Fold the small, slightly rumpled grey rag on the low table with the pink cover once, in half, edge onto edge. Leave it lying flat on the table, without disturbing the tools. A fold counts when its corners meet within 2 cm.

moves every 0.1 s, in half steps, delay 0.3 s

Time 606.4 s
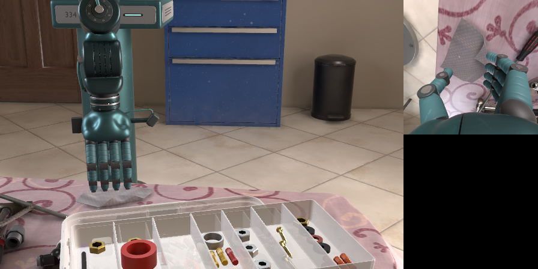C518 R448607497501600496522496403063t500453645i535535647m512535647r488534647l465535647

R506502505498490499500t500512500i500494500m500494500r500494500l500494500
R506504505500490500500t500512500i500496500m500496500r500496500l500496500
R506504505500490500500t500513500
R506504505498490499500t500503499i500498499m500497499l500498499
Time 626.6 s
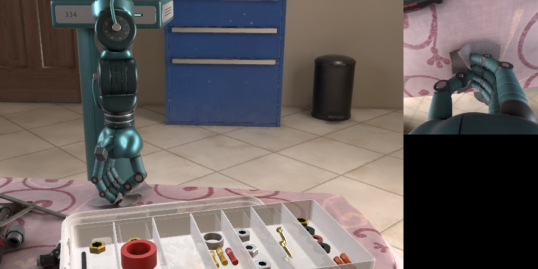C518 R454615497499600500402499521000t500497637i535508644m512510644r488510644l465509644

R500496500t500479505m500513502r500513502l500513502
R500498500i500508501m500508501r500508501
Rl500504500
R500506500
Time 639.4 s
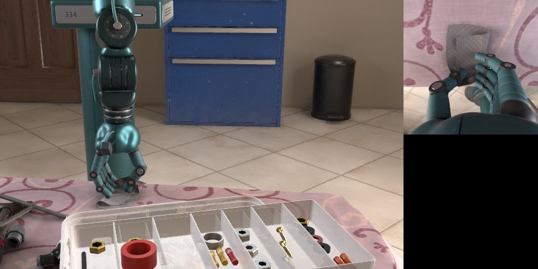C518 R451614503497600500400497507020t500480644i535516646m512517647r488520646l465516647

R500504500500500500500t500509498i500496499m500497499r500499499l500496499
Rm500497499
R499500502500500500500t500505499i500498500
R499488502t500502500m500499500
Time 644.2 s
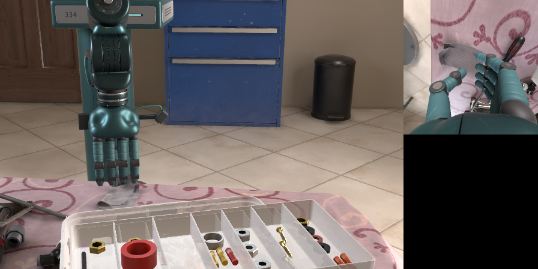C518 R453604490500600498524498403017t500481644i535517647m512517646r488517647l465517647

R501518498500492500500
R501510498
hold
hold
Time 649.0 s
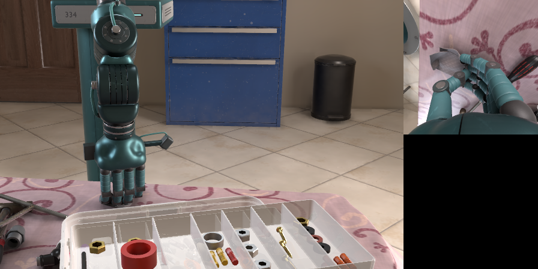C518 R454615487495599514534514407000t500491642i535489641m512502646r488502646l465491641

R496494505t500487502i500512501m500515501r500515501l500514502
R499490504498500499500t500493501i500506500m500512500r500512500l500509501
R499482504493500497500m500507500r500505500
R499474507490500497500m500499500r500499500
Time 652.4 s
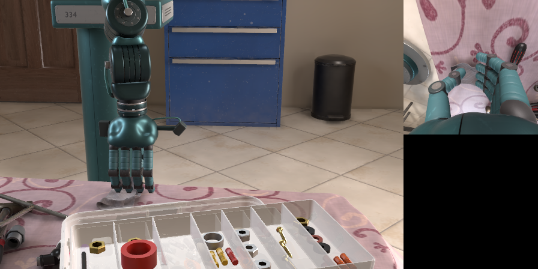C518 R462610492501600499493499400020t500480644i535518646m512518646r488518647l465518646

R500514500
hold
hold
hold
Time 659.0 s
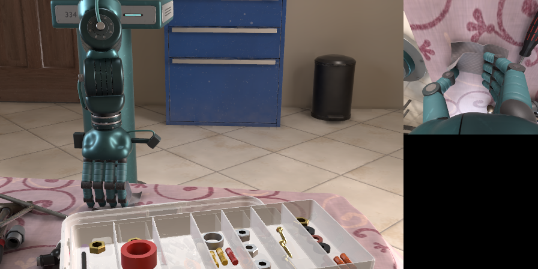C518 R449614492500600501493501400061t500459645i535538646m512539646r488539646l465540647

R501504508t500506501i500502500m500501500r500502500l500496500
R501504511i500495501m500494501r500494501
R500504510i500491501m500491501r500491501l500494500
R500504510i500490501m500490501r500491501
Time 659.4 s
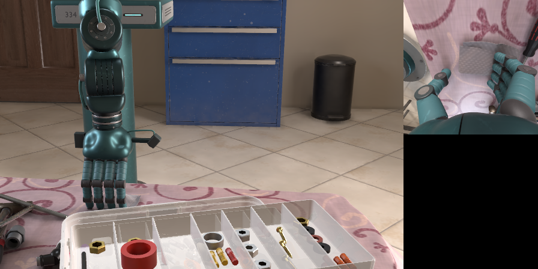C518 R449615494500600500493500400083t500451643i535552645m512552645r488552645l465546647

R500506510i500491501m500491501r500492501l500499500
R501506511t500501500i500492501m500493501r500493501
R500506513502500501500i500493501m500494501r500494501l500501500
R500506513m500495501r500494501
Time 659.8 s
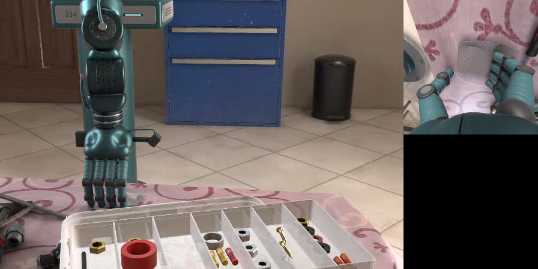C518 R449615495500600500493500400074t500454644i535547646m512547646r488547646l465541646

R498506512
R500506510
Ri500498500r500498500
Ri500499500m500498500
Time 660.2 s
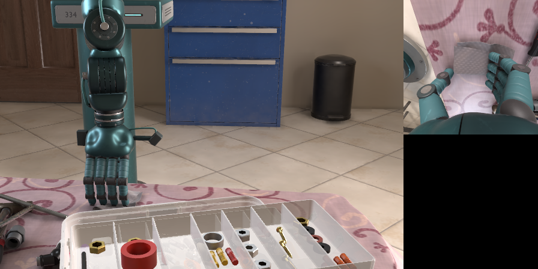C518 R449615497500600499493499400068t500455644i535540647m512541647r488541647l465542646

Rr500499500
R500500500500500500500i500501500
R499494502m500499499r500500499
R497488503503500500500m500500499r500501500
R499476504i500502500m500502500r500502500
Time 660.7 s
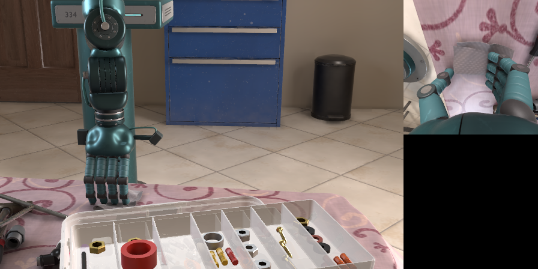C518 R449615497500600499493499400067t500455644i535540647m512541647r488540647l465542646

R499466502503500500500m500503500r500502500
R493458499
R480454499r500501500
R464446499
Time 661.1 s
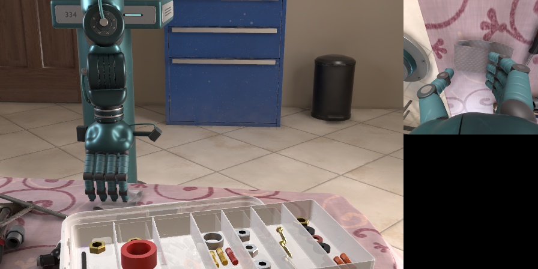C518 R449612498500600499493499400067t500455644i535541647m512540646r488541647l465542646

R453440501
R466458501
R486484501
hold
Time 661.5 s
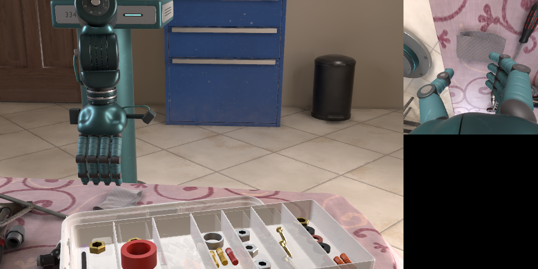C518 R445602498500600500493500400069t500455644i535542647m512542646r488542647l465542646

R500500500
R500500500
R489480517
R474456541
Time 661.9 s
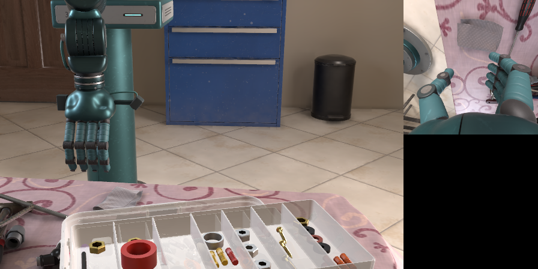C518 R440596498500600500493500400069t500455644i535542647m512542646r488542647l465542646

R467440553
R465436559
R466438558
R466440555
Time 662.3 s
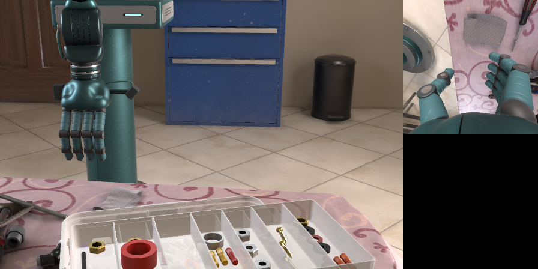C518 R437590504500600500493500400069t500455644i535542647m512542646r488542647l465542646

R478460536
hold
R499500502
hold
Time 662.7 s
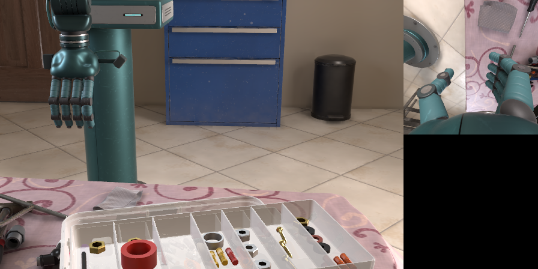C518 R429577516500600499493499400069t500455644i535542647m512542646r488542647l465542646

hold
hold
hold
hold
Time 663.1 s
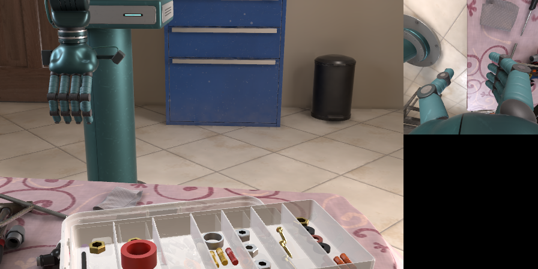C518 R429576516500600500493500400069t500455644i535542647m512542646r488542647l465542646

hold
hold
hold
hold
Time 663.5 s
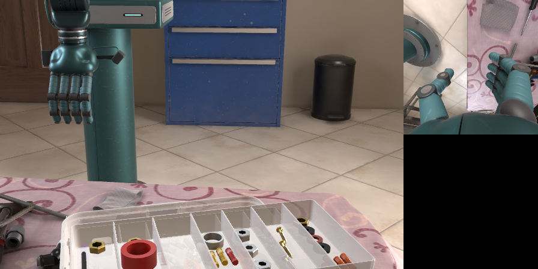C518 R429576516500600500493500400069t500455644i535542647m512542646r488542647l465542646

hold
hold
hold
hold
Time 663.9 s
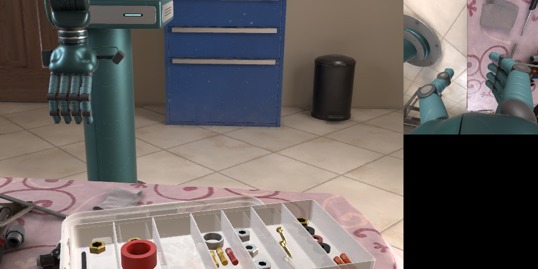C518 R429576516500600500493500400069t500455644i535542647m512542646r488542647l465542646

done
